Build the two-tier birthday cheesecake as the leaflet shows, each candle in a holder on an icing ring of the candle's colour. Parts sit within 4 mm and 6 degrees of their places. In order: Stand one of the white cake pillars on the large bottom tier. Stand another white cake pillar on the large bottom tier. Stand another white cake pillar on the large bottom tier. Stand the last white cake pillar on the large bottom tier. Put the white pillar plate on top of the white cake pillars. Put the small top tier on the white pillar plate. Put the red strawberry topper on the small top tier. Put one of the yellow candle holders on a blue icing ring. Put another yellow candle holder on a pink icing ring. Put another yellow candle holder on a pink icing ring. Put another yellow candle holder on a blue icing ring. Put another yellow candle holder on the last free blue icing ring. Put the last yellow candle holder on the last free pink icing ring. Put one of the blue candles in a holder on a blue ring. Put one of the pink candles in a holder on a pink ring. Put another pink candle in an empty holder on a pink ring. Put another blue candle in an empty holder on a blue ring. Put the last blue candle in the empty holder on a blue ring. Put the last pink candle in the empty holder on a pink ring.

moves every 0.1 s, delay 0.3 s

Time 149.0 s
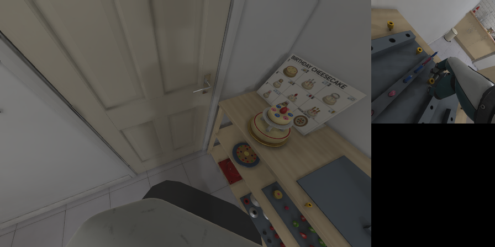C553 R701664219500600500562501422020t516528624i524562625m506564625r490540567l479539560e610599210

Rt500504500i500495500m500495500
R497497500t500501499i500499499m500499499
R497491501t501506498i499497498m500498498r500500498l500501499
R497485504500499500500t501511497i499496498m500496497r500500497l501500497
R493477513500496500500t501512497
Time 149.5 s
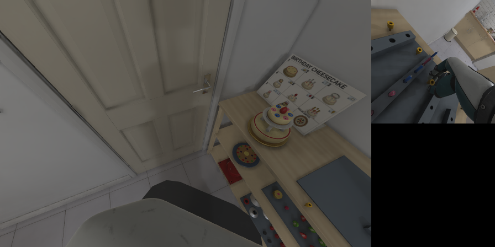C553 R701664219500600500562500422011t515531625i524556626m506558626r490540567l479539560e610598210

R487474523500493500500i499495498m499495498r500500497l501501497
R479476535500490500500r500500497l501501497
R475481542500488500500m499494498r500500497
R478486537500490500500r500500497l500500498
R484490527500492500500
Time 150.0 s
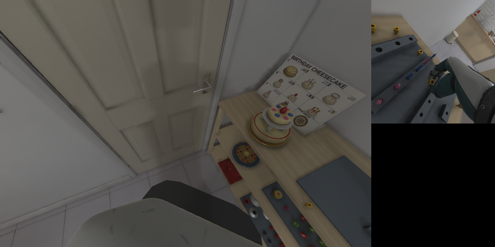C553 R699656224500600500566500425009t515533624i524555625m507558625r490540563l479539557e610596203

R492494514i499495499r500501497l500500498
hold
R499498501r500501498l500501498
hold
Rr499501498
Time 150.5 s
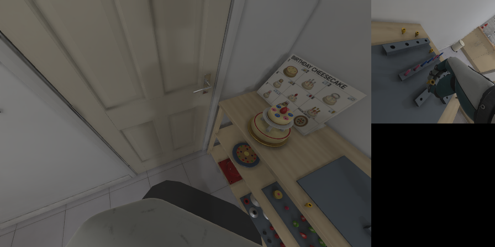C553 R690650239501600500577499436009t515533624i524555625m506557625r490540559l479540554e610597200

R497497503500499500500
R495495508500498500500l500501499
R490492517500495500500
R485489527500492500500r500502499
R480486537500490500500
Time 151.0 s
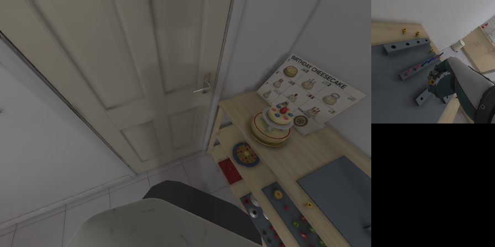C553 R690650240500600500577500436009t515533624i524555625m506557625r490542557l478541552e609597201

R477483545500487500500
R475481548499486499500
R474481549499486499500
R473482550500486500500
R474482549500486500500
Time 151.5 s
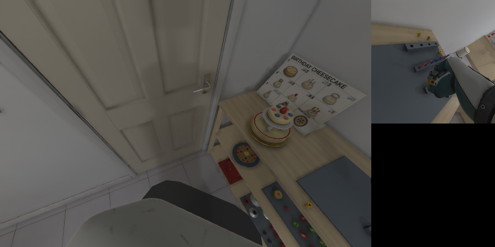C553 R682645255500600500586500449009t515533624i524555625m506557625r490543556l478542551e607602206

R475483548500486500500
R476483547500486500500
R476483547500486499500
R475482547500486499500
R474482547500486499500
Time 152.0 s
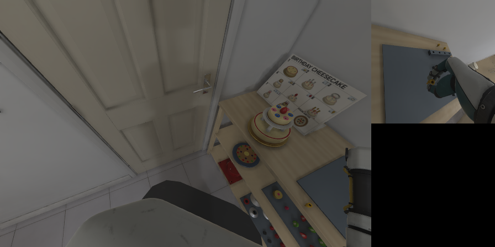C553 R669636280501600499596499472009t515533624i524555625m506557625r490543556l478542551e599611224

R474482547500486500500
R474483548500486500500
R474484548500486499500
R473484548500486499500
R471481547500486500500
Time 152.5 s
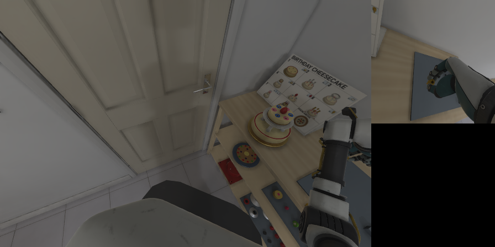C553 R657628305502600499600498497009t515533624i524555625m506557625r490543556l478542551e589613246

R472480547500486500500
R473482547500486499500
R474483547501486499500
R474482547501486500500
R475482547500486500500
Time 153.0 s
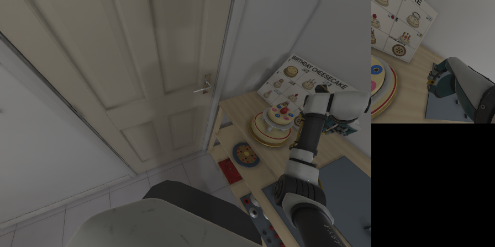C553 R643619330503600499597498522009t515533624i524555625m506557625r490543556l478542551e577608266

R476482547500486499500
R477486546501486499500
R478494543501487500500
R480507536500489500500
R485520527500492500500
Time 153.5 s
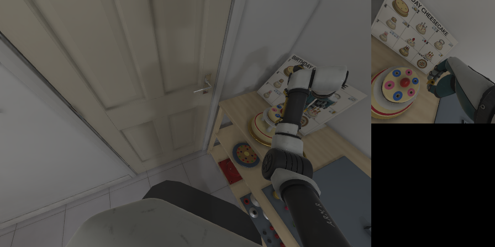C553 R631611354504600499589497546009t515533624i524555625m506557625r490543556l478542551e569596281

R490526517501495500500
R494523508
R497515502501499499500
R498506500
hold
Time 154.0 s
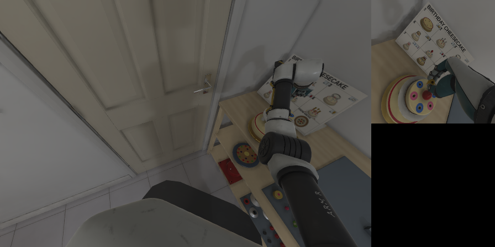C553 R623616371504600500579497561009t515533624i524555625m506557625r490543556l478542551e565587287

hold
hold
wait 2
R499498497
hold
hold
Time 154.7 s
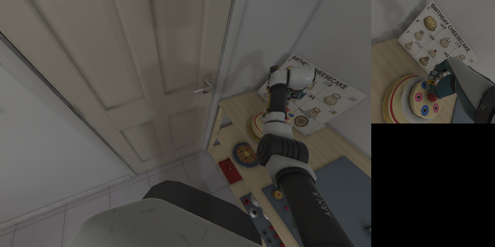C553 R622621373505600500579496561009t515533624i524555625m506557625r490543556l478542551e564589287

R499498499
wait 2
R498502501
R498506502
R498506502499500500500
R498505501
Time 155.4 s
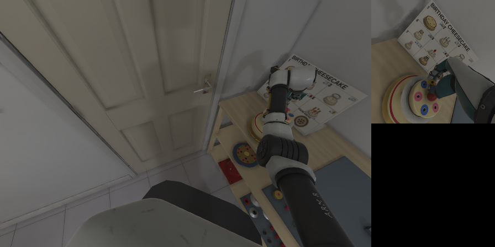C553 R622621372505600500579496561009t515533624i524555625m506557625r490543556l478542551e565589287

R498504500
R498505499
R499505498
hold
hold
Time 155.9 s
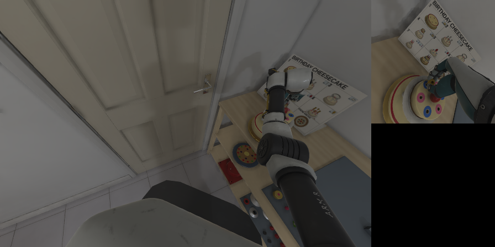C553 R622624373505600500579496561008t515533624i524555625m506557625r490543556l478542551e565588287

hold
R498499499
R498493498
R498489499
R498487499t500510497i498494497
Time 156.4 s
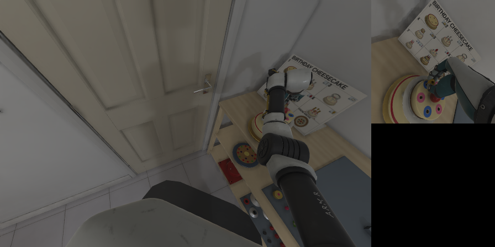C553 R623624373505600500579496561008t515533624i524554625m506557625r490543556l478542551e565588288

R498490499
R498495499
Ri499495498
hold
hold
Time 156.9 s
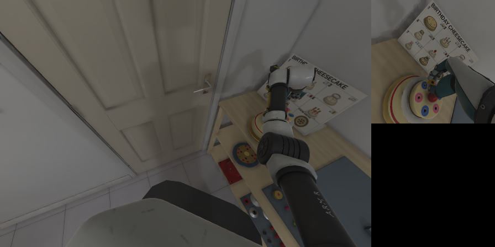C553 R622621373504600500579497561008t514532624i523554625m506557625r490543556l478542551e565588288

R499502499500500503500
R500506498499500504500
R500508498499500503500
R499506499
R498505499
